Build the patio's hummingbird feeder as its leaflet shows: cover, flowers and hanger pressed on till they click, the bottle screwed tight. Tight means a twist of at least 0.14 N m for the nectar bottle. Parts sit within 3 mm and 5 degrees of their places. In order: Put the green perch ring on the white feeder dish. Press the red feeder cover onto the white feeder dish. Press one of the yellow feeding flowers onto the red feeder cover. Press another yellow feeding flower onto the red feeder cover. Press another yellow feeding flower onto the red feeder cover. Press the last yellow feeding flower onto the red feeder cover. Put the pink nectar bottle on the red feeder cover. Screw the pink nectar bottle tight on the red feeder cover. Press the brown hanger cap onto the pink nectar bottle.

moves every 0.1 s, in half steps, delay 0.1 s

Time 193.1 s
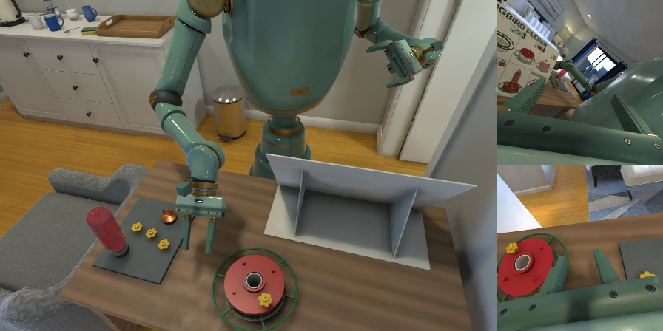C544 R454656342484565426402500521045e427616446 L586601451414491449462444574110e605605546

R401504564500536502503
R403506562500534502500e484502563
R401508562500532500500e484498561
R403512562500528500496e480492558
R403516562500526502500
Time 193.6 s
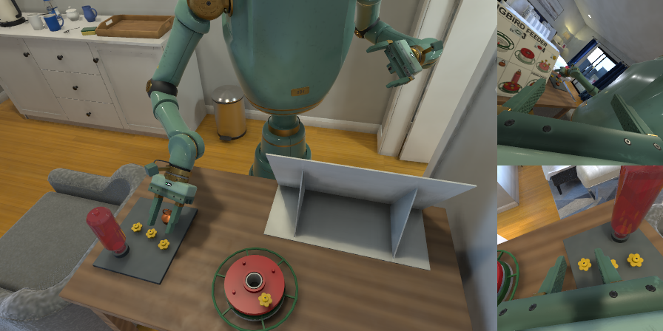C544 R427658360463565434413501549044e421615463 L586601451414491449462444574110e605606546

R416518556500522502500
R429518547500516502500
R450516533
R470512521500504500500
R485504511
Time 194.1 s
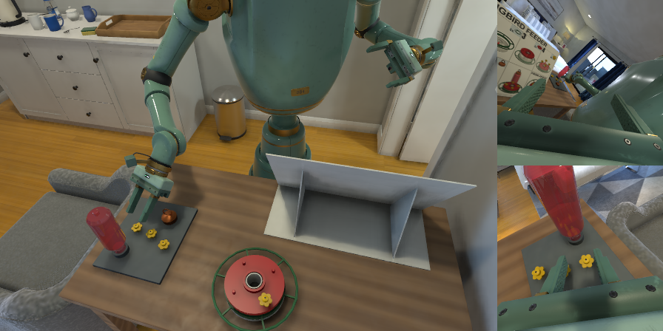C544 R411662371455564438419500559044e416611472 L586601451414491449462444574110e605606546

hold
R500500500
hold
R500504498
R497516492
R494530483
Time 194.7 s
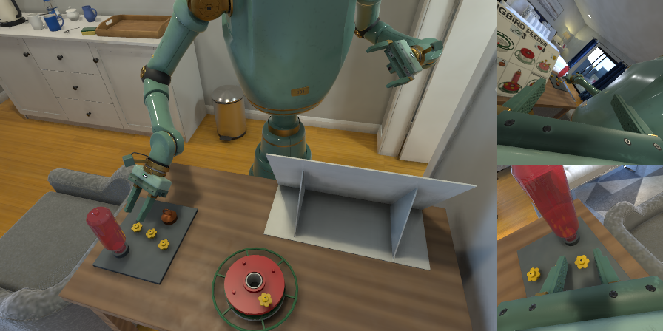C544 R410663371454564439420500560044e416611471 L586601451414491449462444574110e605606546

R493536485
R495536491
R498532496
R502526500
R500514502
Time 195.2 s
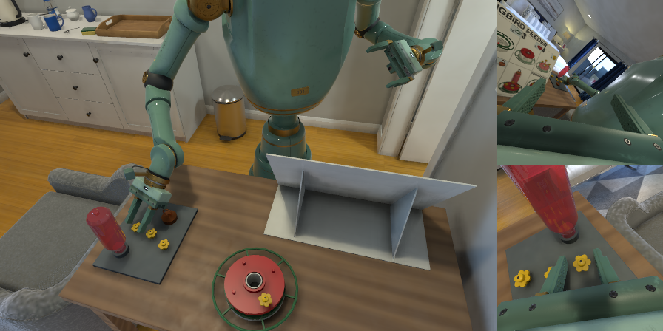C544 R409672368454564439420500560044e419613468 L586601451415491449462444574110e605606546

hold
hold
R502498500502498500477
hold
R500500500500500500500
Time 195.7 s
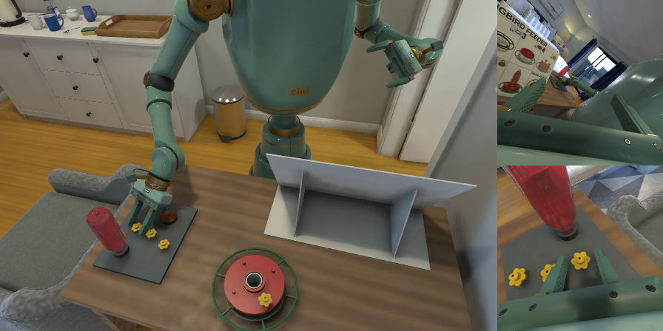C544 R409673368455565439419500559042e418613468 L586601451415491449462444574110e605606546

hold
hold
hold
R500476500
R502454498
R522454486500498500500
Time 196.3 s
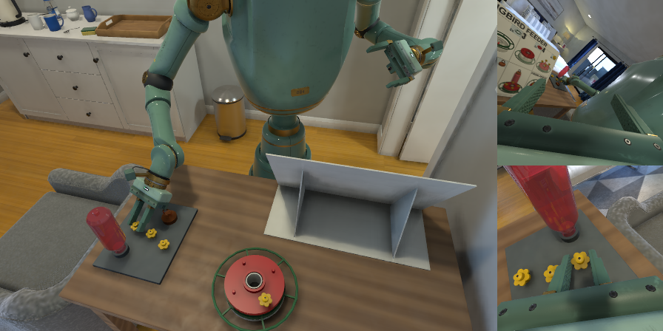C544 R409668368455565439419500559029e417612468 L586601451414491449462444574110e605606546

R545464472500494500500
R567474459500488500500
R580478448500484500500e528520461
R586482446500482500500
R588484447500480500500
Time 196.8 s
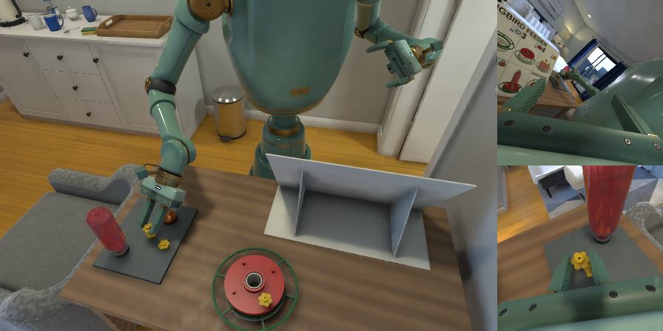C544 R428661356462565434413499549029e423616459 L586601451415491449462444574110e605606546

R590484447500478500500
R590484447500476498500
R590484447498476498500
R588484447498478500500
R590486447500478500500
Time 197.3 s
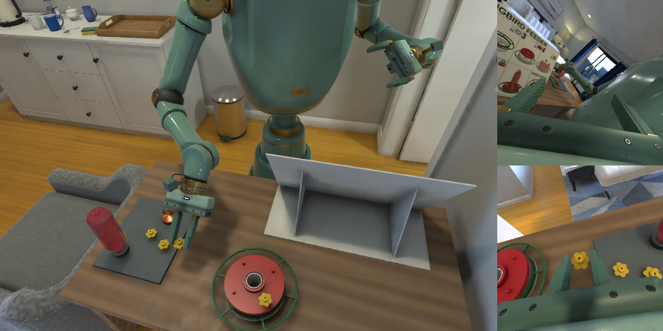C544 R450657343475564428405500532029e429618448 L586601451415491449462444574110e605606546

R588488449500478498500
R588494449500480498500
R585502450500484500500
R575508457500488500500
R562512466500490498500e548498467
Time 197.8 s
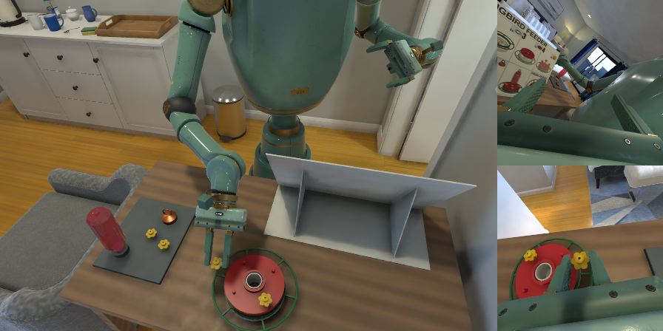C544 R476656327489565424401499514029e444617430 L586601451415491449462444574110e605606546

R540512478
R524508486500498500500
R513504493
hold
hold
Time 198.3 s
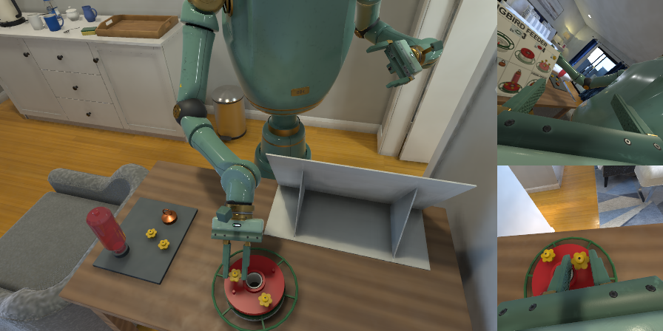C544 R482658323491565424401500511029e450617426 L586601451415491449462444574110e605605546

R498500502
hold
hold
R495510485
R491520473
R494520477
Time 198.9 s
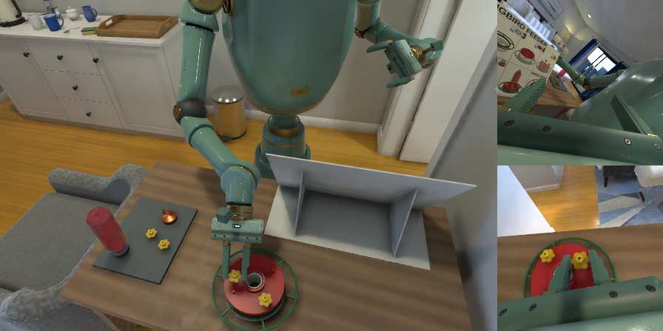C544 R482660321491565424401500511029e451616424 L586601451415491449462444574110e605605546

R497520488
R498520498
R498518500
R498522502
R500524502
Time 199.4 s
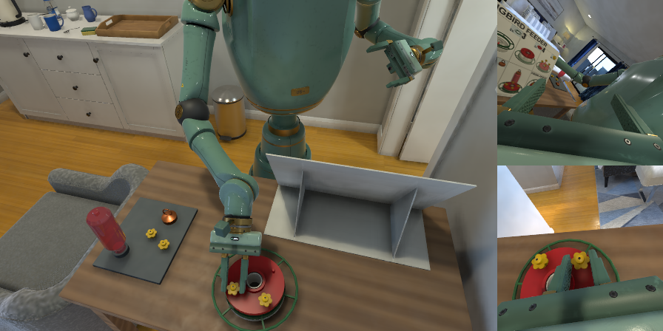C544 R481666319491564424401500511029e452615422 L586601451415491449462444574110e605605546

R500516502
hold
hold
R500504504
R500494504
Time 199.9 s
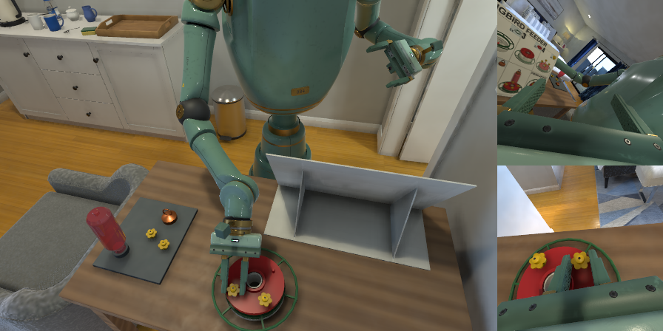C544 R481666318491563423401500511029e453615422 L586601451414491449462444574110e605605546

R500492502
hold
hold
hold
hold
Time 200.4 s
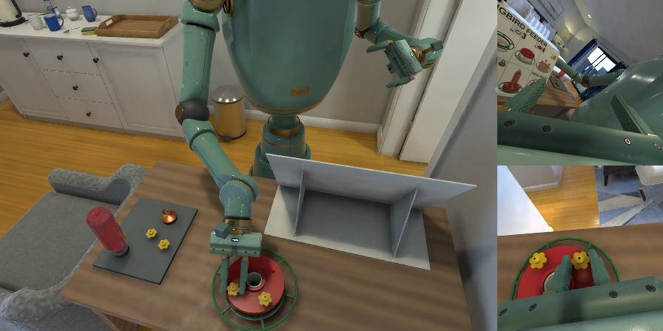C544 R481665319491565424401499511029e452615422 L586601451415491449462444574110e605605546

R500500500
R500504502498500500514
R500504502500500500511
hold
R502504502500500500500
R502498502
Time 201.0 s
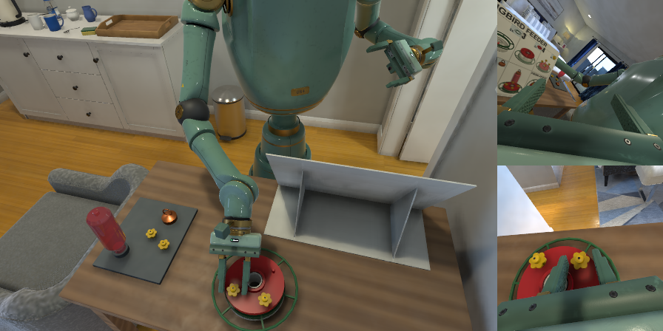C544 R481666319491565424401500511040e452615422 L586601451414491449462444574110e605605546

R501478506
R499458512
R484456518
R467464527502502500500
R444478540504504498500
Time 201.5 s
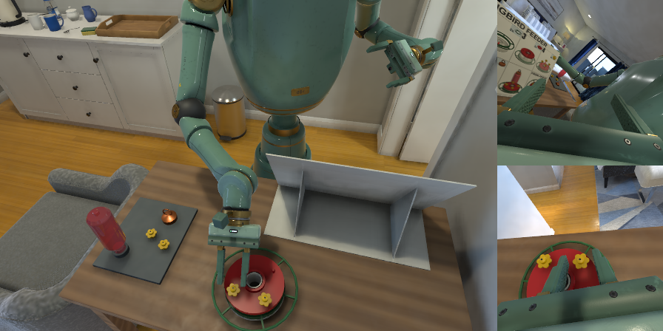C544 R479658322491564424401500511040e446616426 L586601451414491449462444574110e605605546

R424494557504506498504e438508554
R415500564504508500500
R411502565506508501500
R411504565506510499500
R413506563506510499500
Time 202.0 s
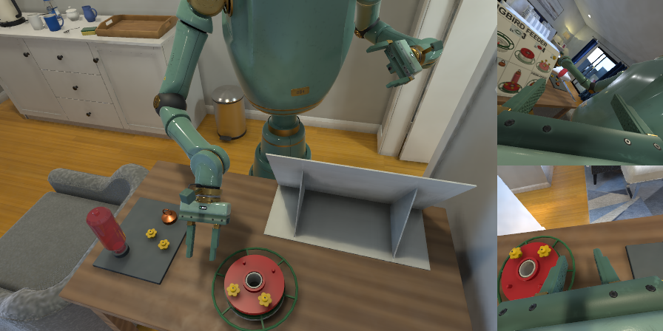C544 R460656336488568427401500517044e431616439 L586601451414491449462444574110e605606546

R411504565506510499500
R413504565506510499500e438470558
R411510567506508499500e442464560
R413514563506508501500
R426518555504506500500
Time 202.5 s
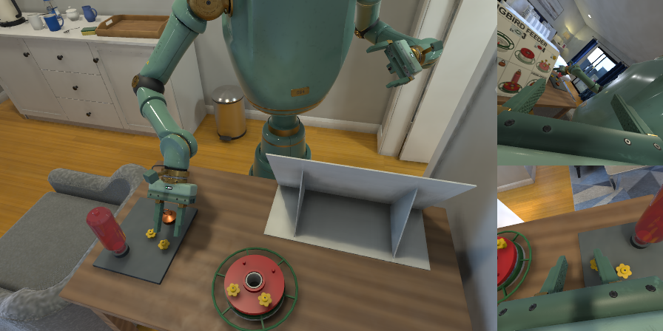C544 R434658356482572433403500525044e410605458 L586601451414491449462444574110e605606546

R439520546504504500500
R457518532
R472514519
R487508509
hold
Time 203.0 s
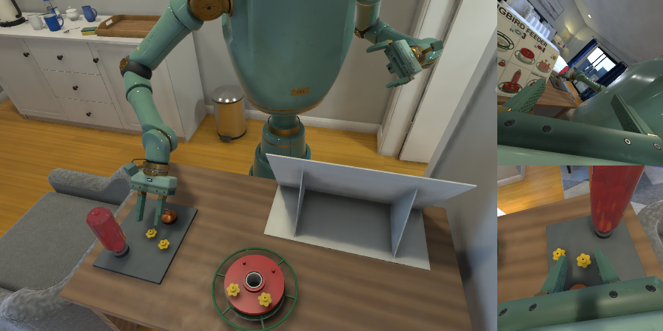C544 R421662366481573435404500528044e405599464 L586601451415491449462444574110e605606546

hold
R501516492
R500532484
R501534486
R501532492
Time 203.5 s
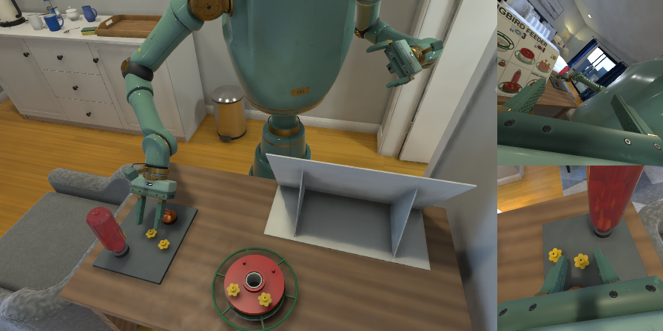C544 R421667363481573435404499528044e407603462 L586601451415491449462444574110e605606546

R500530498e518520500
R502524500
R502514500
hold
hold
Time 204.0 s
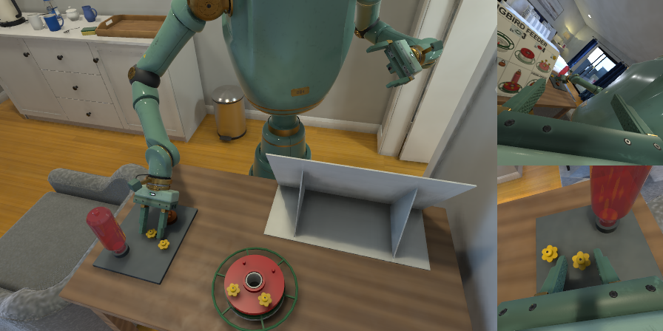C544 R421673363481573435404499528044e410606462 L586601451415491449462444574110e605606546

R500498500500500500477
hold
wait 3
R500498500500500500492
hold
hold
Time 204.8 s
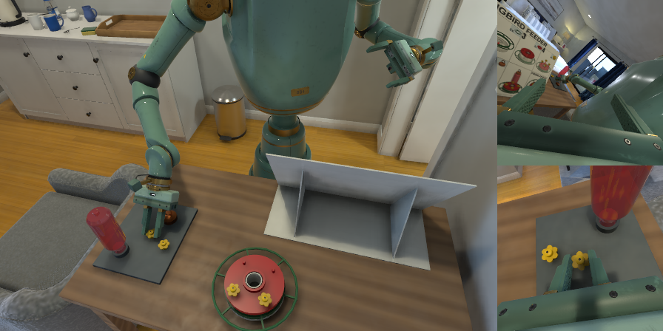C544 R421673363481574435404499528027e410606462 L586601451414491449462444574110e605606546

hold
R500474500
R504450498
R529452491500494500500
R558460480500488500500
R583468470500482498500
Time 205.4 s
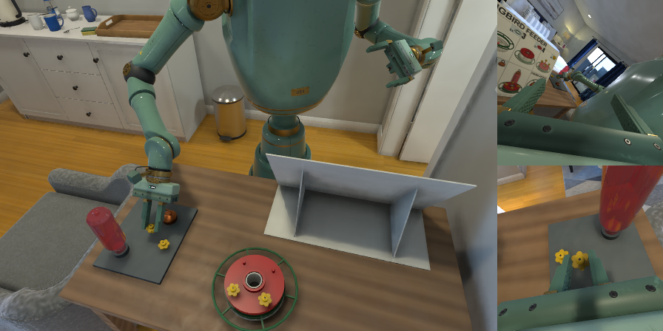C544 R428663360483573434403499524027e408603460 L586601451414491449462444574110e605606546

R600474466500478498500e526520462
R606478465500474500500e530524459
R606478465500470500500e529518453
R606480465500470500500
R604480464500470498500
